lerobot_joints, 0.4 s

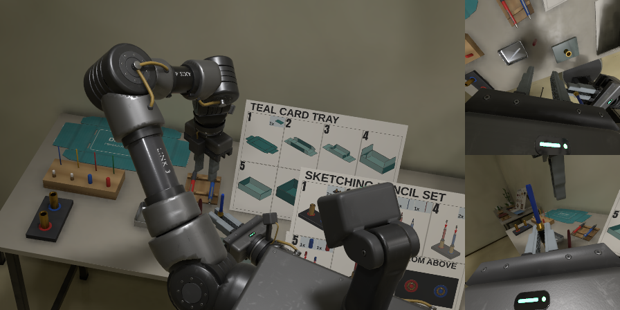R joints 50 -16 -89 92 13 -32 -136, 369 375 925, 32 95 0, 95 -32 -1, 10. L joints -28 135 22 112 -61 31 120, 447 445 968, -1 -1 -100, -33 -94 1, 34. Torso joints 608. Base. Camera -545 -5 1950, 71 28 -65, 43 -90 9
{"right_j1.pos": 49.7, "right_j2.pos": -16.3, "right_j3.pos": -89.1, "right_j4.pos": 92.2, "right_j5.pos": 12.9, "right_j6.pos": -32.0, "right_j7.pos": -135.6, "right_grip.pos": 9, "left_j1.pos": -27.7, "left_j2.pos": 134.8, "left_j3.pos": 22.0, "left_j4.pos": 111.7, "left_j5.pos": -61.5, "left_j6.pos": 31.0, "left_j7.pos": 120.1, "left_grip.pos": 31, "t1.pos": 608.0, "forward.pos": 0.0, "left.pos": 0.0, "turn_left.pos": 0.0}

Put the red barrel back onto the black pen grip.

{"right_j1.pos": 49.7, "right_j2.pos": -16.3, "right_j3.pos": -89.1, "right_j4.pos": 92.2, "right_j5.pos": 12.9, "right_j6.pos": -32.0, "right_j7.pos": -135.6, "right_grip.pos": 6, "left_j1.pos": -35.9, "left_j2.pos": 133.6, "left_j3.pos": 20.8, "left_j4.pos": 107.3, "left_j5.pos": -57.0, "left_j6.pos": 25.9, "left_j7.pos": 117.5, "left_grip.pos": 31, "t1.pos": 608.0, "forward.pos": 0.0, "left.pos": 0.0, "turn_left.pos": 0.0}
